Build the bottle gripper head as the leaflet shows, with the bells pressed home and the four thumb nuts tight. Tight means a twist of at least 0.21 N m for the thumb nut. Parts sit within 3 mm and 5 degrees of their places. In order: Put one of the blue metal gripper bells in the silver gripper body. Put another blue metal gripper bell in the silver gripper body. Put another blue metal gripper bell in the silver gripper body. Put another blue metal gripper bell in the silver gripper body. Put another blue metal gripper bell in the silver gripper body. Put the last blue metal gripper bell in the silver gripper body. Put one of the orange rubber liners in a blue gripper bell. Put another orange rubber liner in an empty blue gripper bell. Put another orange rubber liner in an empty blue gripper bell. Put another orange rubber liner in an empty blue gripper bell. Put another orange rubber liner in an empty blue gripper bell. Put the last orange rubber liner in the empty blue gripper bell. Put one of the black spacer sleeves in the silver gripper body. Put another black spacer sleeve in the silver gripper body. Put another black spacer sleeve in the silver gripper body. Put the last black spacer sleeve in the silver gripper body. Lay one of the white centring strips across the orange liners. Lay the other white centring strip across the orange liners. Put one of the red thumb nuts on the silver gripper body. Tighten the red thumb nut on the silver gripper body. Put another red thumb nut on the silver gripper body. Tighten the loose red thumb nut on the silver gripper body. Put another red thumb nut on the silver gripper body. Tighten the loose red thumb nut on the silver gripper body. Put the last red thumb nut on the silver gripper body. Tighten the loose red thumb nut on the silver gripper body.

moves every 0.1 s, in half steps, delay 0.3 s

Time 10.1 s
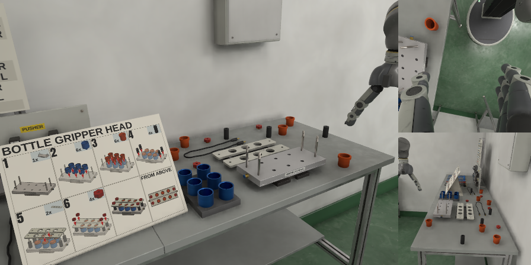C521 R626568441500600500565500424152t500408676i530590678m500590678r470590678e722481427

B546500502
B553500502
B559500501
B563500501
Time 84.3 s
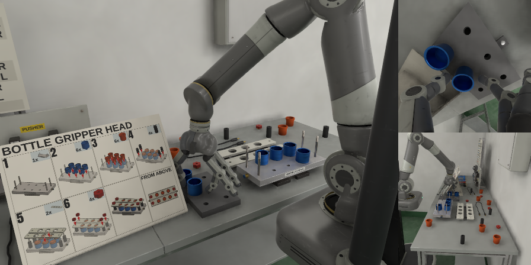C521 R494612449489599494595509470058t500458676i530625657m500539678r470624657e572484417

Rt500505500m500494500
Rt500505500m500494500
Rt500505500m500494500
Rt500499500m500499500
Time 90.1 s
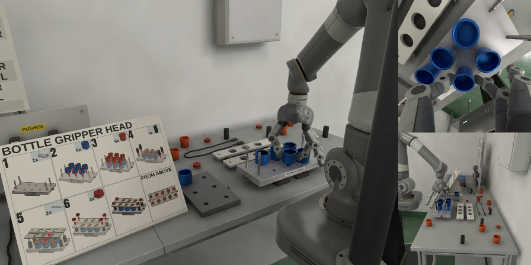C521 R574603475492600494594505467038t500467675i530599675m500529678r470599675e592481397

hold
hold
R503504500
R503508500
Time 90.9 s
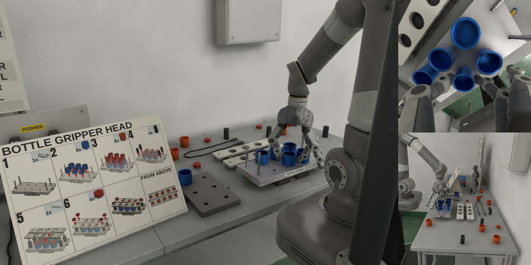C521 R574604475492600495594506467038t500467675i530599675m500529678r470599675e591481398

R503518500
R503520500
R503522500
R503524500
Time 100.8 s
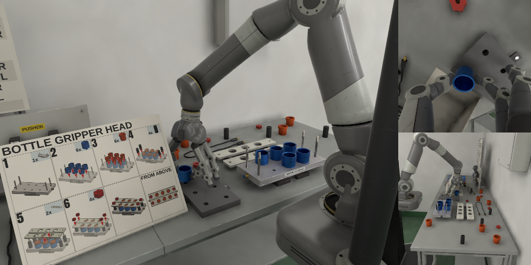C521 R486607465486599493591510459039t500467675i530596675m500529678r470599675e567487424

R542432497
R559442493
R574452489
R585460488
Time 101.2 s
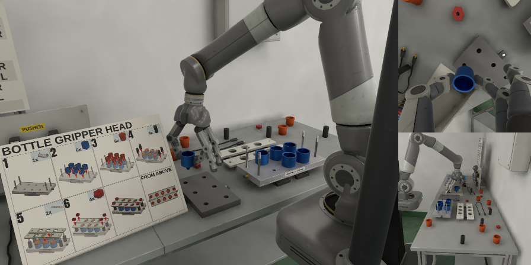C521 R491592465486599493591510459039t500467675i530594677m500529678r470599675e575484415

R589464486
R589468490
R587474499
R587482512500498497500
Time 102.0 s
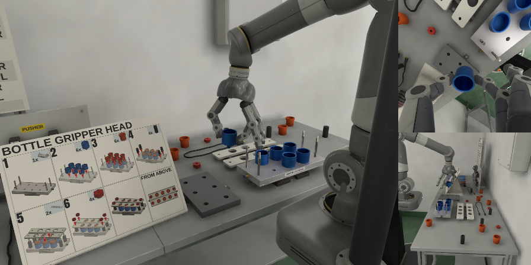C521 R527577464485599494591511460039t500467675i530594677m500529678r470599675e593482391

R579514531500496497500
R569526516500496497500
R558538497
R545548482
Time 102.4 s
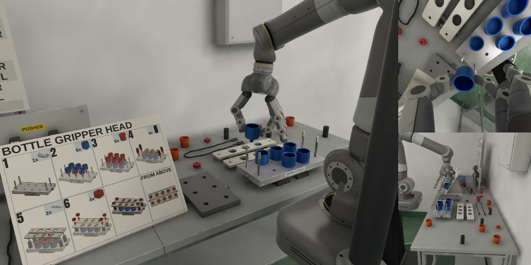C521 R545577471486599492593511464039t500467675i530594677m500529678r470599675e594482390

R534554476
R523554480
R511548489
R505542494
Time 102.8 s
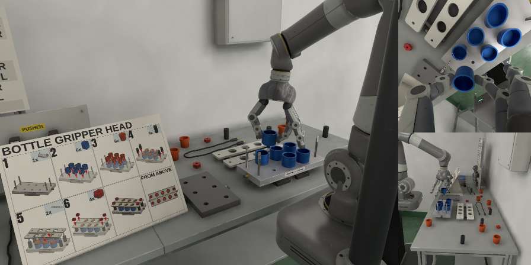C521 R557586470486599492593510466039t500467675i530594677m500529678r470599675e595482388

R502536497
R503528500500500500500
R503518500
R503510500
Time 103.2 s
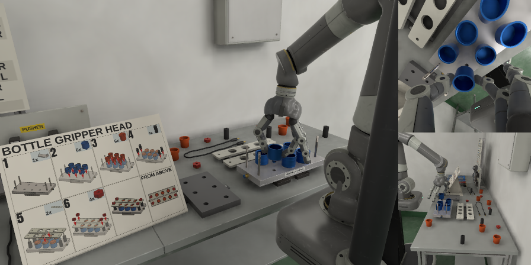C521 R560596468487599492593510466039t500467675i530594677m500529678r470599675e594482390

hold
hold
hold
R500500500
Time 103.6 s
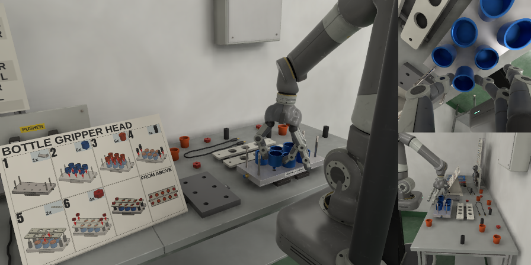C521 R560600468487599492593510466039t500467675i530594677m500529678r470599675e594482392

R499504502500500497500
R497508500498500496500
R497508500499500494500
R499510502
R499510502
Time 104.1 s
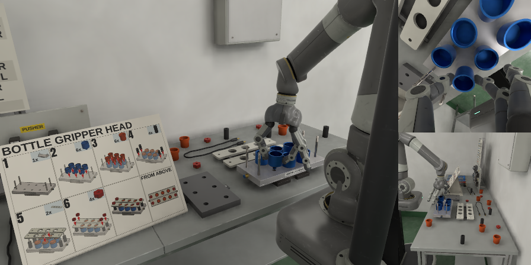C521 R560601468488599492593509466039t500467675i530594677m500529678r470599675e593482393

R500512503498500499500
R502512501
R502510501
R501506498
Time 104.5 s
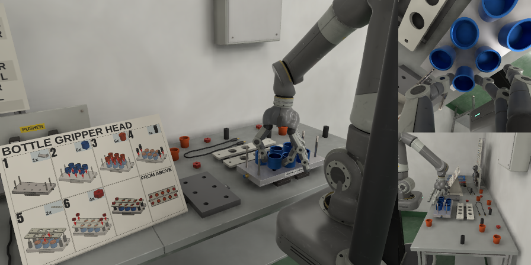C521 R560603468490599491594506465039t500467675i530594677m500529678r470599675e592481395

R501504498
hold
hold
R502506501
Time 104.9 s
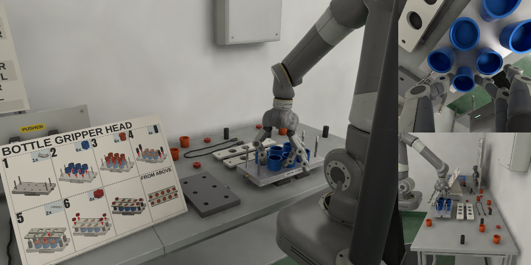C521 R560604468490599491594506465039t500467675i530594677m500529678r470599675e592481396

R502508501
R502510501
R501514498
R501516498
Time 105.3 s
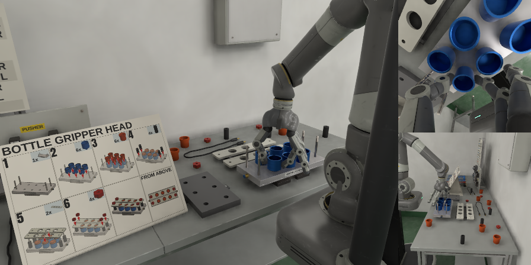C521 R560605468490599491594506465039t500467675i530594677m500529677r470599675e592481397

R503516500
R503516500
R503520500
R503522500
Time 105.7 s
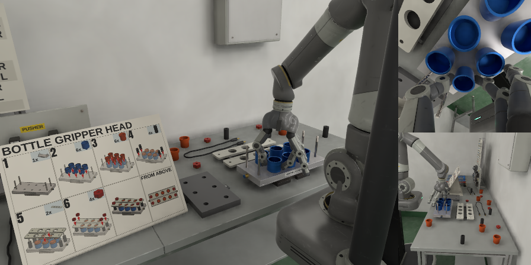C521 R560606468490599491594506466039t500467675i530594677m500529677r470599675e591481397

R503524500
hold
hold
R502518501
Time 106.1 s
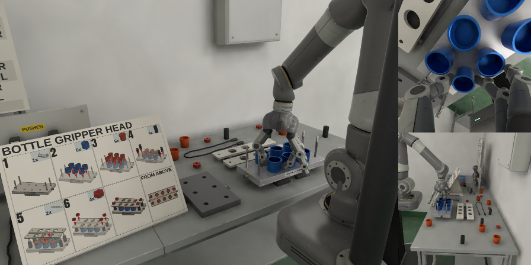C521 R560606468490599491594506466038t500467675i530594677m500528677r470599675e591481398

R500514503
R500508503
R500500503
R500498503
R500494503
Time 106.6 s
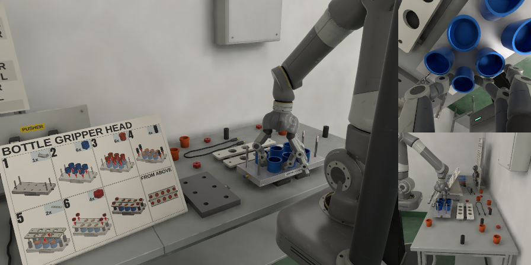C521 R560606468490599491594506466038t500466675i530594677m500528677r470599675e591481398

hold
hold
Rt500522494m500467487
Rt500508498m500488497
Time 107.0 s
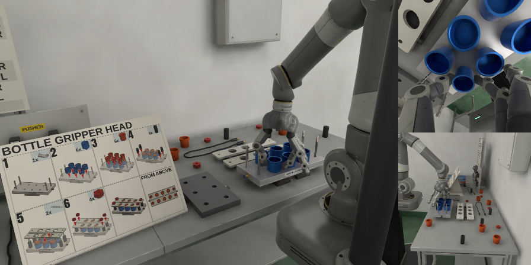C521 R560606468491599490594505466039t500466675i530594677m500528677r470599675e591481397

Rt500499500m500501500
Rt500498500m500502500
Rt500497500m500502500
Rt500496500m500503500
Rt500492500i500515492m500509500r500512492
Rt500494500i500517491r500519488
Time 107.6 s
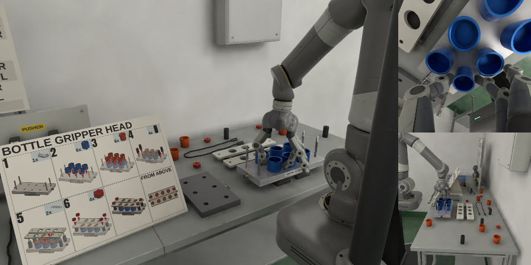C521 R560605468491599491594506466044t500464675i530594677m500532678r470599675e591481397

Rt500497501i500517490r500519487
Ri500516489m500502500r500514490
Ri500513490
Ri500509492r500505496
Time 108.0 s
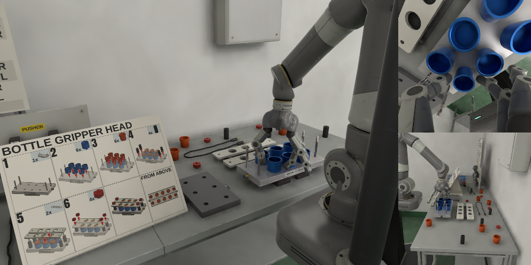C521 R560605469490599491594506465058t500458675i530608670m500539678r470613666e591481397

Ri500504496r500503497
Rt500499500i500505496r500502498
Ri500503497r500502498
Ri500504496r500504496
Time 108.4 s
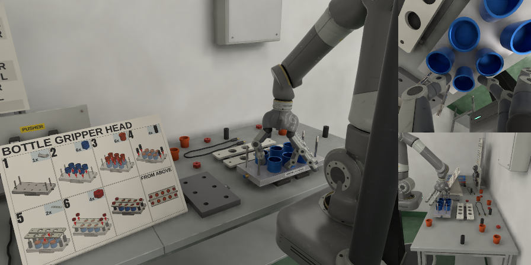C521 R560605468490599491594506465059t500458676i530620661m500540678r470623658e591481397

R500494500
R500486500
R499470502r500503497
R499456504
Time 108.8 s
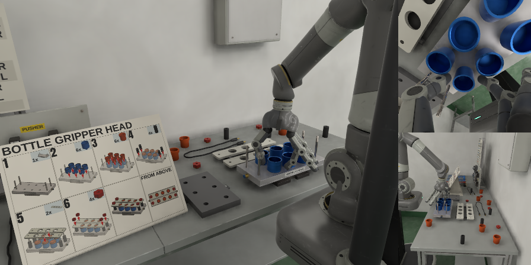C521 R560605468490599491594506465060t500457676i530623658m500540678r470622660e591481397

R504442508
R511434516r500503497
R524440524501498498500
R542452530502498497500t500498500m500502500
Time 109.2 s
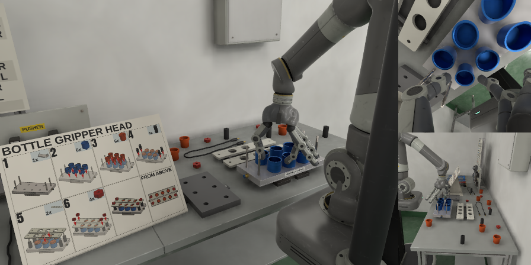C521 R560597469490599491594506465060t500457676i530625657m500540678r470621660e593482392

R563470536504498495500r500503497
R579486541504496495500
R588496543505496494500r500503497
R592498541506496492500r500503497
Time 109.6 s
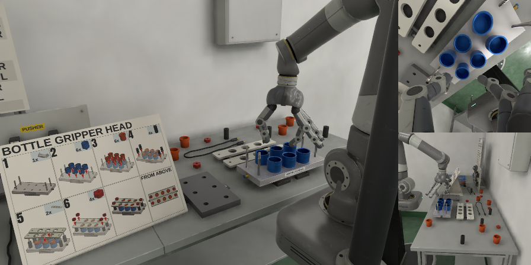C521 R567585475492599493594505466061t500456676i530625657m500541678r470620661e594482390

R593502537506496492500r500503497
R593506534508498493500r500503497
R595510528506498495500
R596512519504498495500
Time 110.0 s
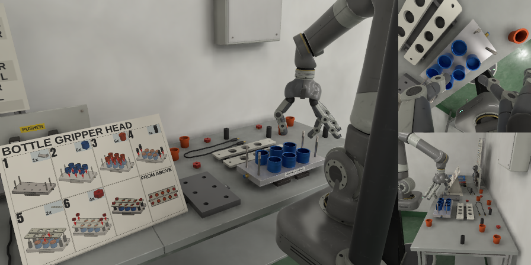C521 R586584484496600496595503470063t500456676i530625657m500542678r470618663e593482394

R597518512
R594524507r500506495
R587528502
R578530500
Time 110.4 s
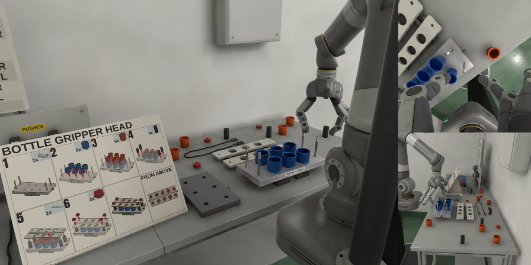C521 R608586490499600500596501471063t500456676i530625657m500542678r470616665e593481400

R560538501r500505496
R543546503r500505496
R525550504r500505496
R512548504r500504496
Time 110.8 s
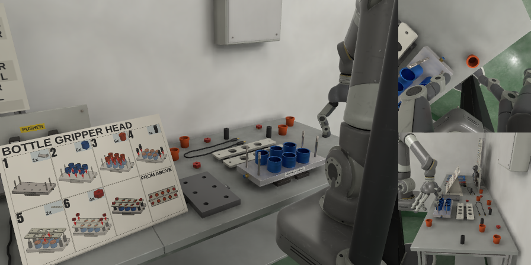C521 R626593490499600500596501471063t500456676i530625657m500542678r470618663e593482409

R505538504
R503524502r500503497
R502510501
hold
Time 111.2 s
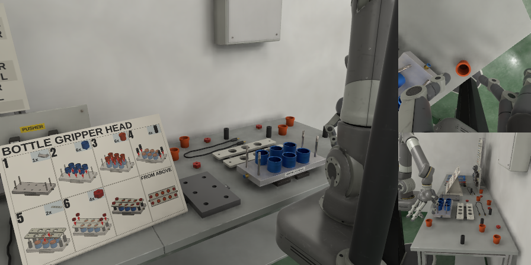C521 R631603491499600499596501471063t500456676i530625657m500542678r470622659e593483417

Rr500504496
Rr500504496
R497502500
R497508500
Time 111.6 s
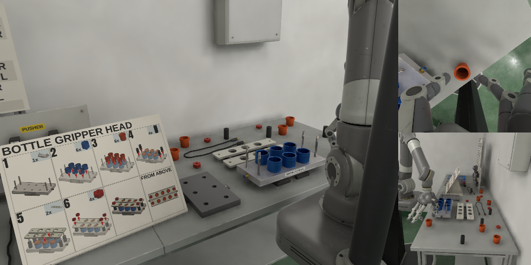C521 R631606491499600500596501471063t500456676i530625657m500542678r470622659e593483418

R497516500
R496526502
R494532501
R496528499
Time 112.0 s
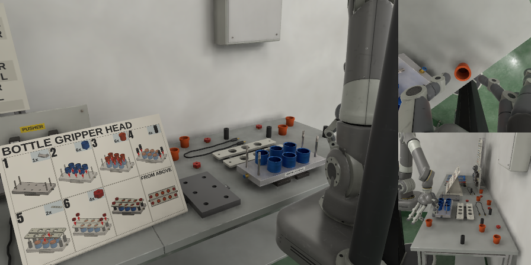C521 R631608492499600500596501471063t500456676i530625657m500542678r470622659e593483419

R496520499
R497512500
R500508500
R500504500
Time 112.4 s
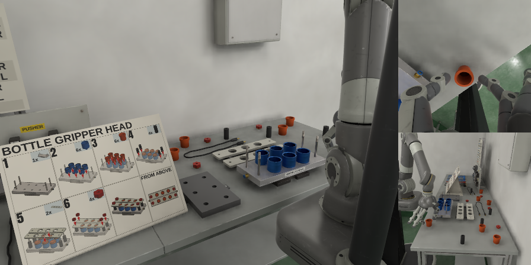C521 R630613492499600500596500471063t500456676i530625657m500542678r470622659e593484423

R500502500
hold
hold
Rt500504500m500496500r500503497
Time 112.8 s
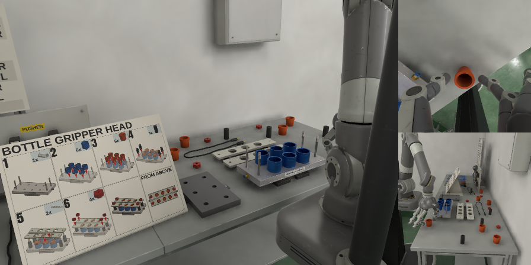C521 R630615492499600500596501471063t500456676i530625657m500542678r470622659e593484424

Rt500505500m500495500
Rt500505500m500495500
Rt500505500m500495500
Rt500505500m500495500
Rt500505500m500495500
Rt500506500m500495500
Rt500506500m500495500
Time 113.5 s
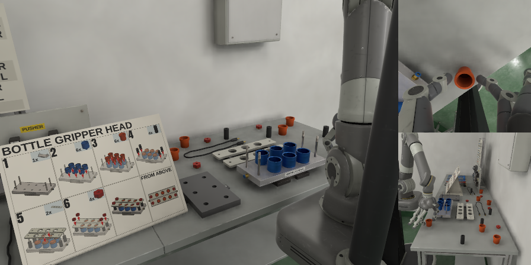C521 R630615492499600500596501471051t500461676i530625657m500536678r470621660e593484424

Rt500506500m500495500
Rt500503499i500499501m500496499r500503497
Rt500508497i500495505m500487496r500500499
Rt500514495i500493506m500478492r500497503
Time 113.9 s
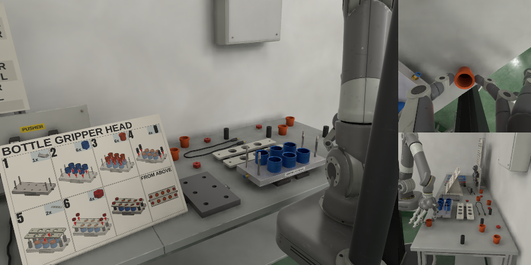C521 R630615492499600500596501471041t500467676i530625657m500531678r470621660e593484424

Rt500515495i500493506m500476492r500494505
Rt500515496i500492506r500494505
Ri500492506r500493505
Ri500492506r500494504
Ri500492505r500496503
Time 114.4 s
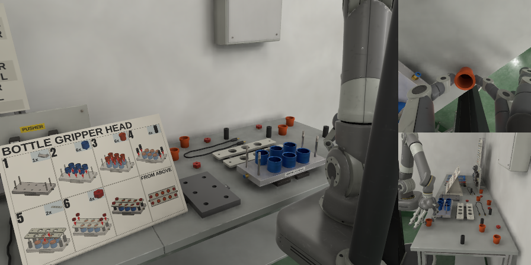C521 R630615492499600500596501471035t500469675i530618663m500528677r470616665e593484424

Ri500492505r500495503
R500496500
R501490498i500494503r500498501
R501480498r500497501
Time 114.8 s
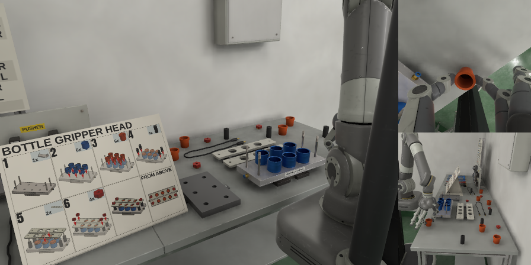C521 R630615492499600500596501471035t500469675i530607670m500528677r470609670e593484424

R500470500i500496502r500497502
R496456499i500495502r500496502
R493442499r500496502
R493428502i500496502r500498501
